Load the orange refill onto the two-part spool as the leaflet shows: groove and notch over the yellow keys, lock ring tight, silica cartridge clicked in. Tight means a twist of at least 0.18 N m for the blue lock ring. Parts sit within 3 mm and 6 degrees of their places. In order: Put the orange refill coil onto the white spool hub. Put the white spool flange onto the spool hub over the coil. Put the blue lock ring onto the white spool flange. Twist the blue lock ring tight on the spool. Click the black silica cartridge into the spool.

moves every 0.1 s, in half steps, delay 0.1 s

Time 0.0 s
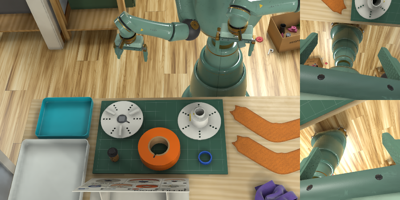C556 R450822518500600500402500521110e512798533 L551784486500600500402500522110e619739508

hold
R499498502
R495496502499500502500
R490494503501502504500 L501498503
R483490505499502508500 L501498503
R475484506498504512500
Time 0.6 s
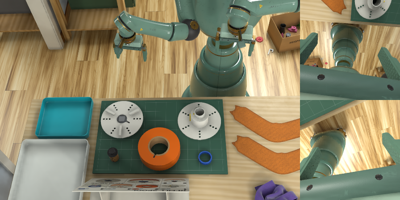C556 R448821518498600500402498522110e511799533 L551784486500600500402500522110e619739508

R467478510499504515500
R462474512500504517500
R457468513501504522500
R455462514500506525500
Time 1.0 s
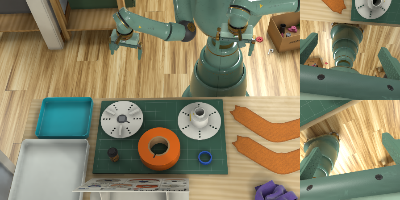C556 R441816520486599500404486525110e506802534 L551784486500600500402500522110e619739508

R452458515501506528500
R452454517502504530500
R452446517503502535500
R452442515504502537500
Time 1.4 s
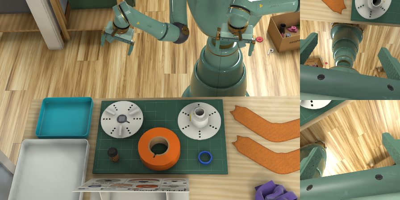C556 R430807523465594502410466528110e497806536 L551784486500600500402500522110e619739508

R457438515505500540500
R464436511508498543500
R470434506511496546500
R478436501513494547500
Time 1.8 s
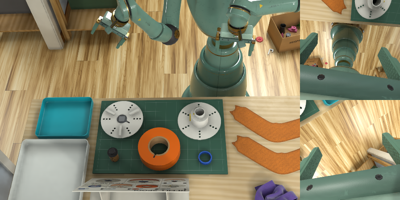C556 R421793525438578506425439525110e486812542 L551784486500600500402500522110e619739508

R489440496515490548500
R498446489519486549500
R509454482525484551500
R516464478533482552500
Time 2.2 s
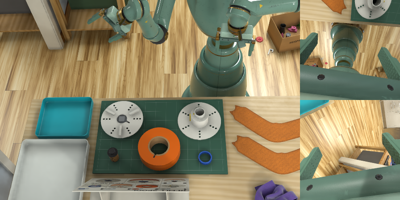C556 R419782524416554508447416513110e476817549 L551784486500600500402500522110e619739508

R516470484550480558500
R513464498574484568500
R513452505597492579500e414504593
R521446495610500585500e423494592
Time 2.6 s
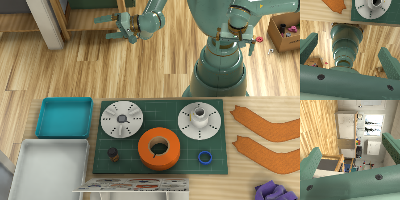C556 R423773522400501508496407464110e456821568 L551784486500600500402500522110e619739508

R539448473609504587500e432484584
R557452452600506584500e446478564
R570456433587506577500e463480538
R579458420576506573500e478482515
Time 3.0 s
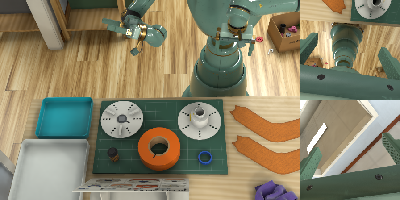C556 R432762515419443488535470411110e445818582 L551784486500600500402500522110e619739508

R589464408566506572500e487482502
R597476398560502572500e491482488
R606490387556496570500e497484478
R613502378551490567500
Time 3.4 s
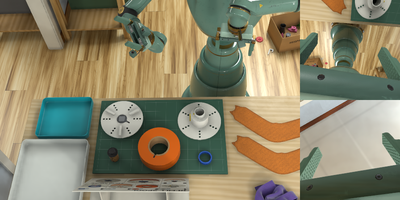C556 R451756494455422457530532410110e444815579 L551784486500600500402500522110e619739508

R620514377547484565500e504478459
R625528381547480565500
R628542388545478565500e510474455
R626552402543476564500
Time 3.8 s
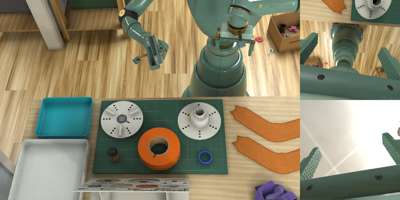C556 R477761468497431428514571431110e446810569 L551784486500600500402500522110e619739508

R621564415543474566500e510468455
R614572430540474567500
R607580444538472566500
R593584458537470564500e513458458
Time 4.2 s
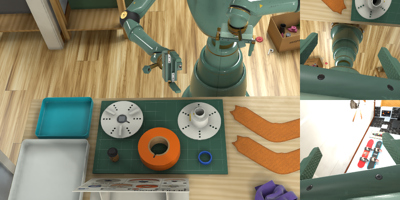C556 R502776450537463415485588455110e448803559 L551784486500600500402500522110e619739508

R578586472535470563500
R561586483533472563500e513458462
R548584496532470560500
R530578506530470559500
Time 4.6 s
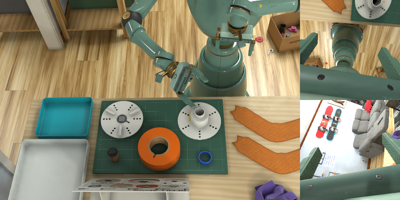C556 R518795445562507422453583470110e451796552 L551784486500600500402500522110e619739508

R516572516528470559500
R501566522527472556500
R489558526528474554500e516448474
R476548527526476552500
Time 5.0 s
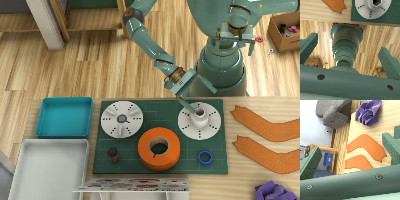C556 R521810448566544439430566473110e454789547 L551784486500600500402500522110e619739508

R467538529523476548500
R459530532522476546500
R453518532523478544500
R449510531521480541500
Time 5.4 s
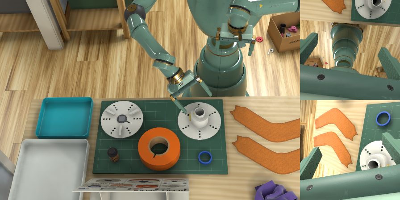C556 R513819455551577462414540467110e457778542 L551784486500600500402500522110e619739508

R448502528520480539500
R448496528517482536500e513458488
R448490526517484531500
R447486524517486529500
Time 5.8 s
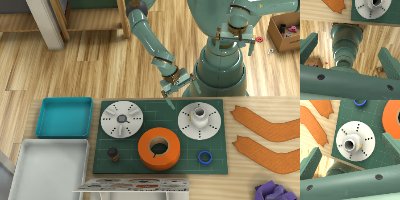C556 R502820461531593480411521460110e460770540 L551784486500600500402500522110e619739508

R450482521515486529500
R455480518512488525500
R460480518512490521500
R464482517510492519500
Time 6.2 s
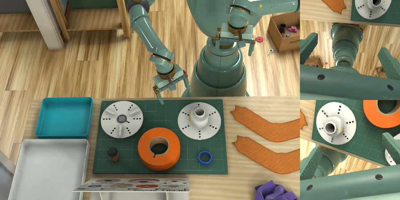C556 R492817464516598491412510453110e462766539 L551784486500600500402500522110e619739508

R470482513509492516500
R475484510507494515500
R480486510504496512500
R485488507504496508500
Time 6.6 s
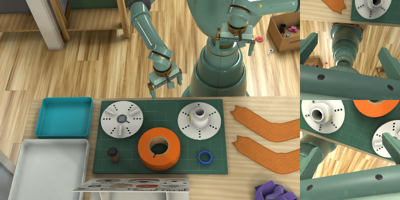C556 R485813467503600498414501449110e463761538 L551784486500600500402500522110e619739508

R490492505
R495496502501500503500
hold
hold
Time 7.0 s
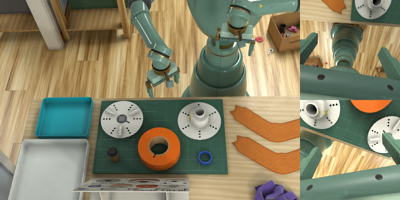C556 R483812468500600500415500447110e464761538 L551784486500600500402500522110e619739508

hold
hold
hold
R501498503
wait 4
B502499501
B505497501
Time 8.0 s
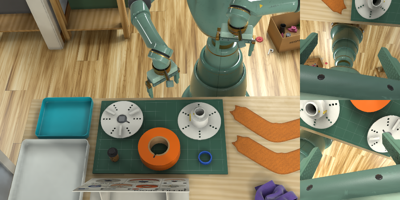C556 R483812468500600500415500448110e463761538 L551784486500600500402500522110e619739508

B508495502
B511493503
B514492503
B516491504
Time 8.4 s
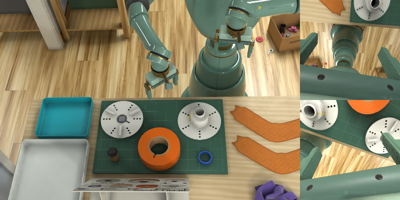C556 R481812465500600500415500447110e461761535 L549784483500600500402500522110e617739506

B518489505
B520488505
B522487505
B523486505
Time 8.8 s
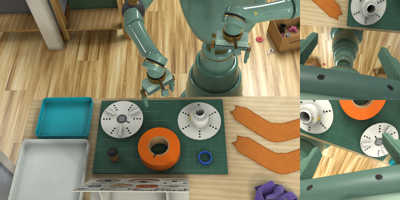C556 R477812458500600500416500446110e456761527 L544784477500600500402500520110e612739500

B523486506
B524486506
B525485506
B524485506
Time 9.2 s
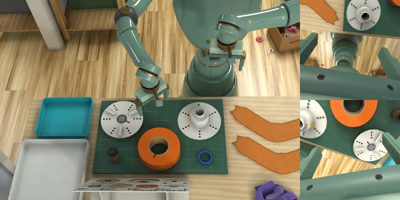C556 R471812448500600500417500445110e450761517 L538784468500600500402500519110e606739492

B523486506
B523487506
B522487505
B520488505
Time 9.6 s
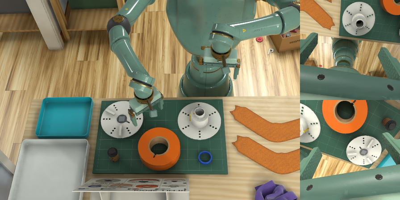C556 R466812437500600500418500443110e443761506 L533784458500600500401500517110e600739484

B518489505
B516491504
B513492503
B511493503
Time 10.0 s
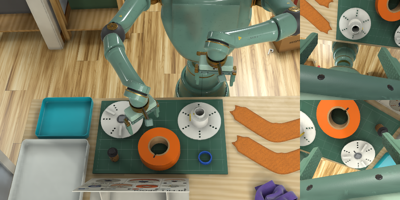C556 R461812428500600500419500442110e437761496 L528784450500600500401500515110e594739477

B508495502
B505497501
hold
hold
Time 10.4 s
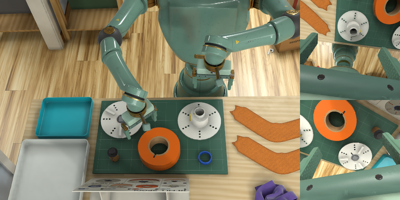C556 R460812425500600500419500441110e436761494 L526784448500600500401500515110e593739475

hold
hold
hold
R500502500 L500502500
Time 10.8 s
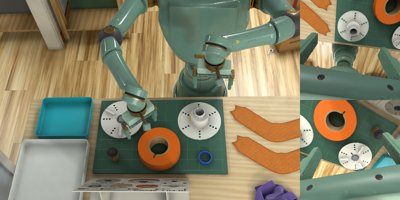C556 R460812425500600500419500441110e436761494 L526784448500600500401500515110e593739475

R502510501e499518497 L502510501e499502502
R502522501e495536496 L500522500e499510502
R499536502e491548495 L500534500e501522498
R498546499e491552495 L498544499e501528496
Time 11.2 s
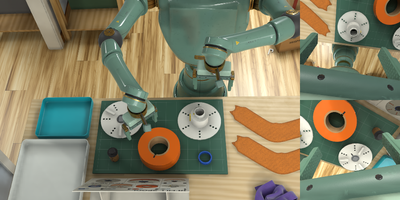C556 R460815425500600500419500441110e435767493 L526788448500600500401500515110e593741475

R500548500e491552495 L500548500e502532494
R502544501e491546495 L502544501e502532494
R499540502e491542495 L502540501e502532494
R499532502e491538495 L499532502e501530496
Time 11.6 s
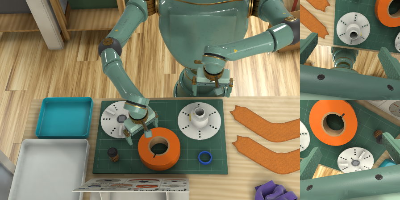C556 R460825425500600500419500441110e433775492 L526797447500600500401500515110e593747474

R500534500e492540493 L499534502502500501500e500532494
R502536501e492540493 L499536502e502532494
R500536500e492538493 L500534500e502530494
R499534502e491536495 L502534501e502530494
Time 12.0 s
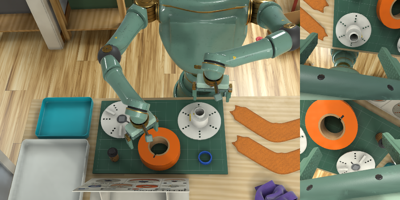C556 R460834425500600500419500441110e430786491 L526806447500600500401499515110e594755473

R499534502e491536495 L501534503e504532495
R501536503e490540492 L499536502e503532492
R502536501503500499500e492538493 L500536500e501532492
R500536500e490538492 L502536501e503530492
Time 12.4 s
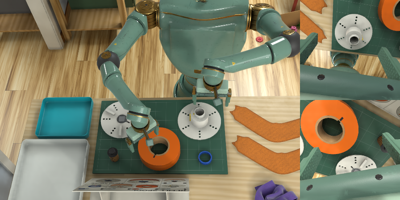C556 R460842425500600500419500441110e428794490 L526814447500600500401499515110e595762471

R499538502500500500500e487542493 L501538503e503534492
R499538502e485540495 L499538502e503534492
R499536502e486540493 L499538502e503532492
R501534503e486538493 L501534503e503530492
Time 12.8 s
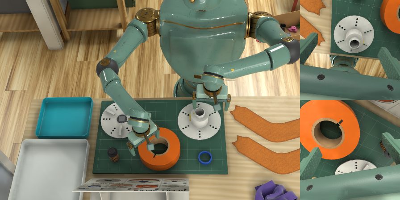C556 R460850425500600500419500441110e425803488 L526822447499600500401499515110e595769469

R501524503e487530493 L501524503498500499500e501526496
L501512504
hold
hold
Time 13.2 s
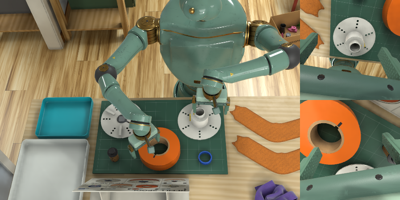C556 R460855425500600500419500441110e423807487 L526827448500600500401500515110e596773469

hold
R500504500500500500500 L500502500
hold
R499502504500500500460 L504500499500498500475
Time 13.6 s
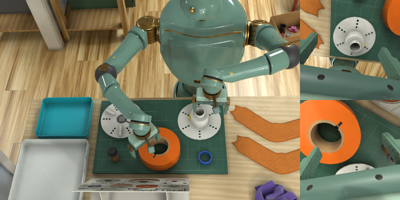C556 R460854425500600500419500441110e423807487 L526826448500600500401500515110e596772469

R499508504 L514502496500494500500
R499520504 L527504488500490500500
R499532504499498502500 L541506480500484500500
R501540504 L551506475500478500500
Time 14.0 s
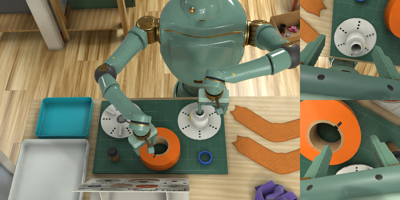C556 R460857426500600500419500441070e422809488 L530827446500600500400500509085e600773469

R501546504 L559506472500474500500
R499550504 L562506469500472500500
R501554504 L561506464500472500500
R501550503 L561506466500472500500
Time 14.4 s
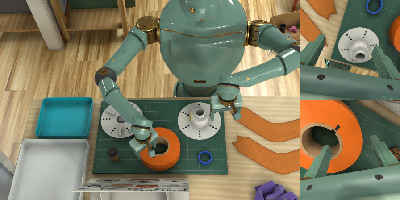C556 R459866426499600500419499441070e422814488 L541829440500600500400499492085e607774471

R501540503498500499500 L564506469501472498500
R501528503 L562506475501474498500
R501520503 L552506480500478500500
R500512500 L539508484500482500500
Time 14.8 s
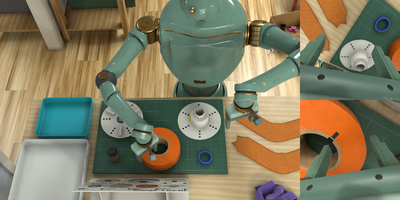C556 R460875427500600500420499441070e421819489 L555830433500600500404500472085e615775473

L527506488500488500500
L518504491498494499500
hold
hold
